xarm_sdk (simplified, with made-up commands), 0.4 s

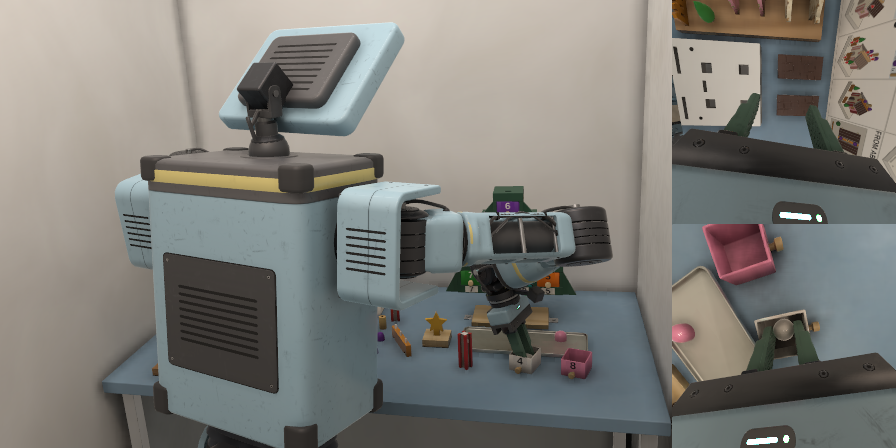R 423 -299 27, -1 -34 -94, -100 1 0, 26. L 346 234 192, -5 31 -95, 99 14 -1, 62. Base. Camera -931 -794 765, 78 55 -28, 56 -83 -8
right.set_servo_cartesian([423.4, -299.0, 26.5, 179.9, -20.0, -90.7])
right.set_gripper_position(200)
left.set_servo_cartesian([345.6, 234.2, 192.2, -179.6, -18.2, 97.7])
left.set_gripper_position(479)
base.move(0.0, 0.0, 0.0)

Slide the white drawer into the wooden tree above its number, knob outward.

right.set_servo_cartesian([423.4, -299.1, 26.7, 179.9, -20.0, -90.7])
right.set_gripper_position(231)
left.set_servo_cartesian([345.6, 234.2, 192.1, -179.5, -18.2, 97.7])
